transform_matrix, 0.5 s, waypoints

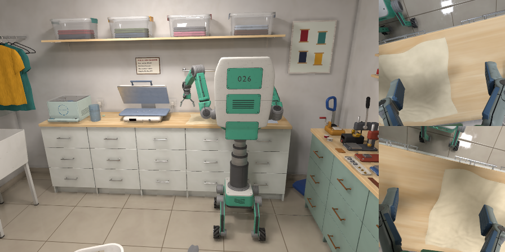R 395 66 159, 0 0 -100, 0 100 0, 116. L 399 496 179, 0 0 -100, 0 100 0, 116. Base. Camera -2179 199 827, 94 10 -31, 10 -99 -2
right matrix: -1.000 -0.001 -0.002 0.395 -0.001 1.000 -0.002 0.066 0.002 -0.002 -1.000 0.159; gripper: 0.116
left matrix: -1.000 0.000 -0.003 0.399 0.000 1.000 -0.001 0.496 0.003 -0.001 -1.000 0.179; gripper: 0.116
base: 0.000 0.000 0.000

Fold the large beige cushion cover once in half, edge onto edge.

right matrix: -1.000 -0.001 -0.001 0.395 -0.001 1.000 -0.001 0.066 0.001 -0.001 -1.000 0.159
left matrix: -1.000 0.000 0.000 0.399 0.000 1.000 -0.001 0.458 0.000 -0.001 -1.000 0.180
base: 0.000 0.034 0.000
